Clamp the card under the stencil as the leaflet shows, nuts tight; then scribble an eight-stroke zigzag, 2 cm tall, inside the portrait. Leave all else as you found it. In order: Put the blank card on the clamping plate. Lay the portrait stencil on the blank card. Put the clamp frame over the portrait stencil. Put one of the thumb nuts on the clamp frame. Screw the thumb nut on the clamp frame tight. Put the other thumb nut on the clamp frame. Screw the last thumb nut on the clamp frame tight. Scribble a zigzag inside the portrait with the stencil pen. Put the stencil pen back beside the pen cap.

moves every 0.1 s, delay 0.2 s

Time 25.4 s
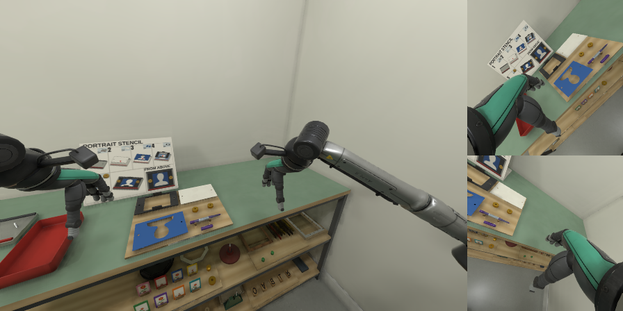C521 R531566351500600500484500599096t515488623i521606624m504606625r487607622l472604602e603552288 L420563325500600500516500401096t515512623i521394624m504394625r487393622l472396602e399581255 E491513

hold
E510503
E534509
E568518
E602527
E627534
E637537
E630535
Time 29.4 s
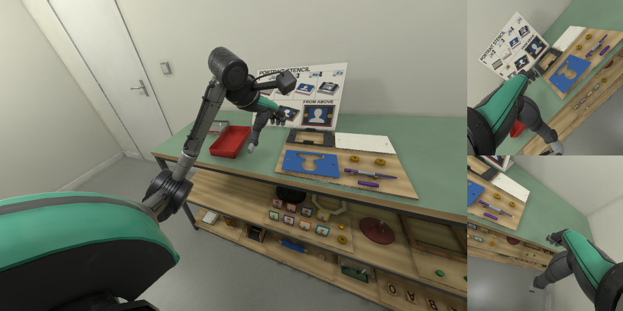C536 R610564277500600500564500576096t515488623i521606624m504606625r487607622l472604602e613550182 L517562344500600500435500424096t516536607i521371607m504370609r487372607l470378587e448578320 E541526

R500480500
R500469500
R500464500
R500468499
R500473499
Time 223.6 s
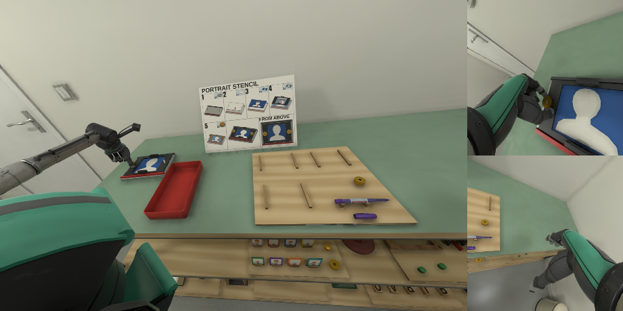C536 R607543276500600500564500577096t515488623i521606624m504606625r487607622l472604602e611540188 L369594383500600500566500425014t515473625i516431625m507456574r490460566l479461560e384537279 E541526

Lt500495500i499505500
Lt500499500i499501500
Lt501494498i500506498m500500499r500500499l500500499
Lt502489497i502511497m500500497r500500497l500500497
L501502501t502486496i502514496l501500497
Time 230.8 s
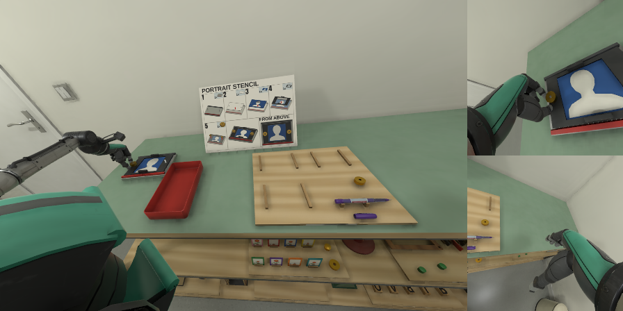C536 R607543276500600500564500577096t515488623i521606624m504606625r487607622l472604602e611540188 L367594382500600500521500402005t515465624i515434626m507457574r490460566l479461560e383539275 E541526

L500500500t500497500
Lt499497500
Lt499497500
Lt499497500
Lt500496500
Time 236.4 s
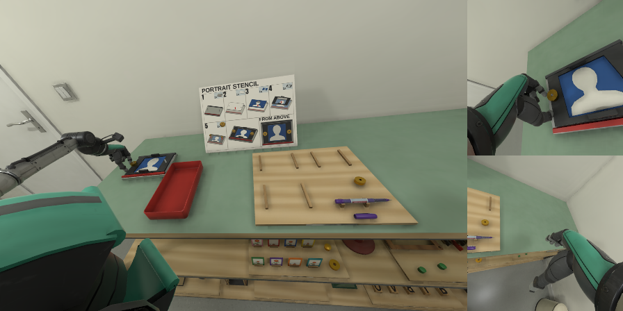C536 R607543276500600500564500577096t515488623i521606624m504606625r487607622l472604602e611540187 L366594381500600500520500402020t512477624i515428625m507456574r491460566l478461560e383539274 E541526

L504497502500482500500
L504499502500480500500
L503500502500480500500
L503500502500480500500
L503500502500480500500
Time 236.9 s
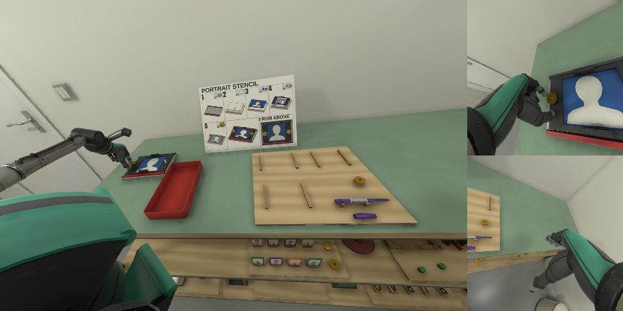C536 R607543276500600500564500577096t515488623i521606624m504606625r487607622l472604602e611540187 L367594382500600500548500412021t515478624i515428625m507456574r490460566l479461560e383536276 E541526

L504500502500480500500
L503500502500480501500
L503499502500482501500
L502499501500488500500
hold
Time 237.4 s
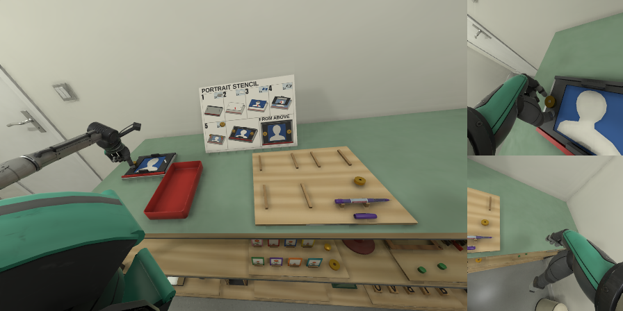C536 R607543276500600500564500577096t515488623i521606624m504606625r487607622l472604602e611540187 L369594384500600500576500435021t515478624i515428625m507456574r490460566l479461560e385534281 E541526

hold
hold
L503500502
L505500504
L504500504
hold
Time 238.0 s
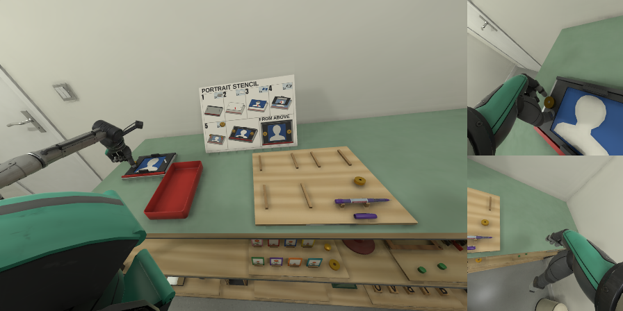C536 R607543276500600500564500577096t515488623i521606624m504606625r487607622l472604602e611540187 L370594384500600500577500436021t515478624i515428625m507456574r490460566l479461560e386534283 E541526

hold
hold
Lt500495500i500504500
hold
Lt500495500i500504500
Lt500496500i500504500
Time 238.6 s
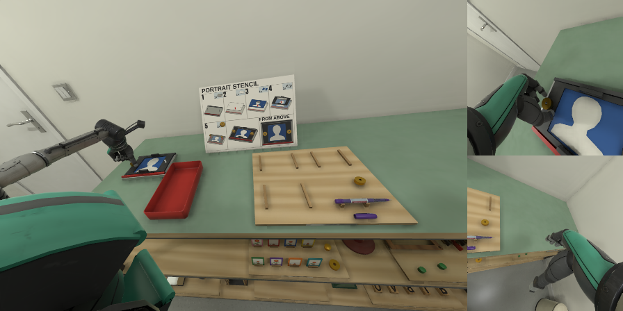C536 R607543276500600500564500577096t515488623i521606624m504606625r487607622l472604602e611540187 L370594385500600500577500436017t515475624i515430625m507456574r490460566l479461560e386534283 E541526

Lt500501500i500504500
Lt500501500i500505500
Li500505500
Lt500493499i500506499
Lt502479494i503518494m500500498r500500498l500499498
Lt503468488i505529487m500500497r500500497l501500497
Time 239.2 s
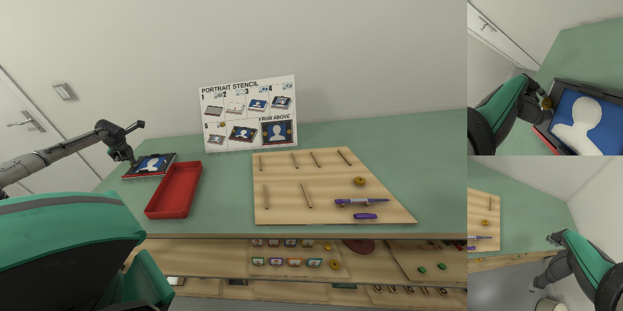C536 R607543276500600500564500577096t515488623i521606624m504606625r487607622l472604602e611540187 L370594385500600500577500436012t515474625i515436626m507456574r490460566l479461560e386534283 E541526

Lt504466486i506531485
Lt503467486i505531484m500500497r500500497l501499497
Lm500500497r500500497l501500497
Lm500500497
Lm500500497r499500497l500500498
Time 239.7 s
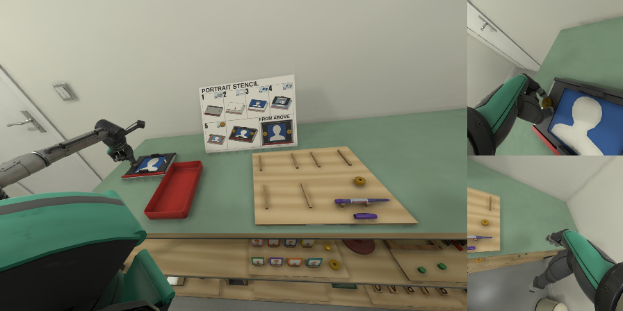C536 R607543276500600500564500577096t515488623i521606624m504606625r487607622l472604602e611540187 L370594385500600500577500436009t516471624i516438625m507456570r491460561l479460555e386534283 E541526

L501500500500501500500
L501500500500506500500i505532484m500500497r500499497l500500498
L500499500500511500500e497504493
L500499500500514500500m500500497r500499498l500499498
L501499500500515500500
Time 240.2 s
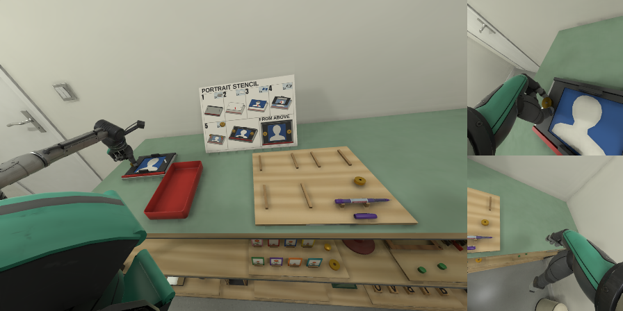C536 R607543276500600500564500577096t515488623i521606624m504606625r487607622l472604602e611540187 L370594385500600500571500429010t518471624i515437625m507456565r491459557l479461552e385535282 E541526

L501500500500515500500
L501500501500514500500t499466485m500499499r499498499l500499499
L501499501500514500500
L502499501500514500500
L502500501501511500500t496466485l500499500
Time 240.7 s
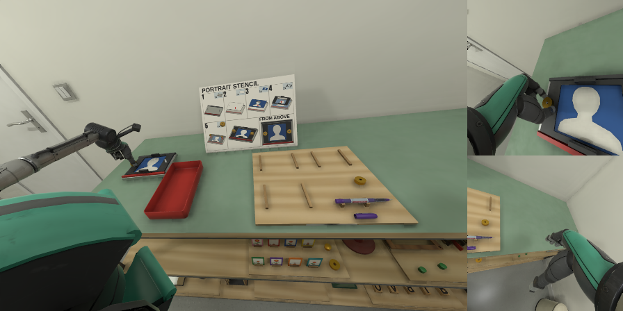C536 R607543276500600500564500577096t515488623i521606624m504606625r487607622l472604602e611540188 L370594385499600499552500415010t520471624i515437625m507455563r490458556l478459551e384535279 E541526

L501499500501508499500
L501499500500506499500
L500500500500500500500
hold
Lt495466485
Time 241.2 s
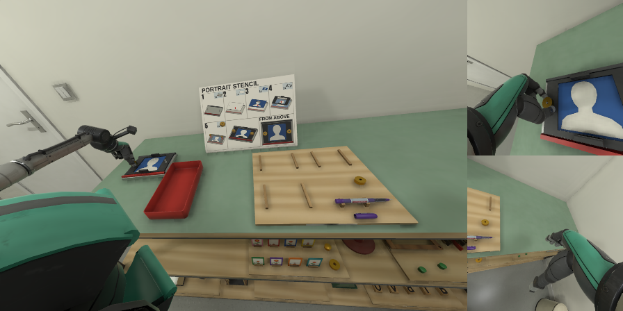C536 R607543276500600500564500577096t515488623i521606624m504606625r487607622l472604602e611540187 L370594384499600500545500411010t520471624i515437625m507455563r490457556l478458551e384536278 E541526

hold
hold
L501500500500502500500
L500499500500508500500t494466485
L500499500500513500500
L500499500500511500500
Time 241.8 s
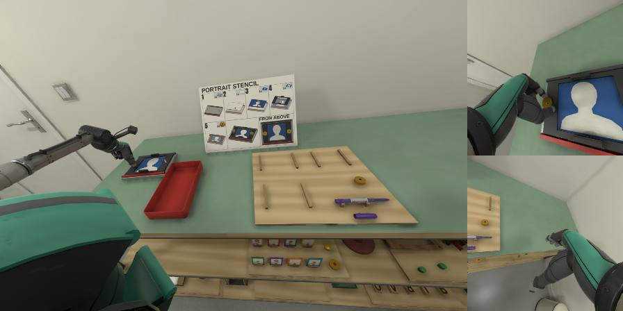C536 R607543276500600500564500577096t515488623i521606624m504606625r487607622l472604602e611540188 L370594384499600500540500408010t520471624i515437625m507455563r490457556l478458551e383536277 E541526

hold
Lt493466485i507534483
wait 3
Lt491466485i506534483
hold
L500499499
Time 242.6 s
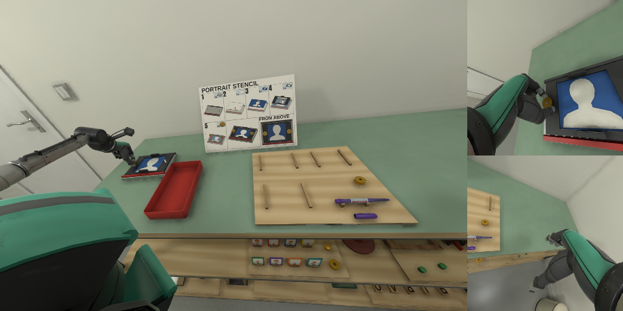C536 R607543276500600500564500577096t515488623i521606624m504606625r487607622l472604602e611540187 L370594384499600500534500406010t520471624i515437625m507455563r490457556l478458551e383536277 E541526

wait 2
Lt496482495i503518494
Lt499500500i500501500
Lt500501500i500499500
Lt499501500i500499500
Lt499502500i500499500
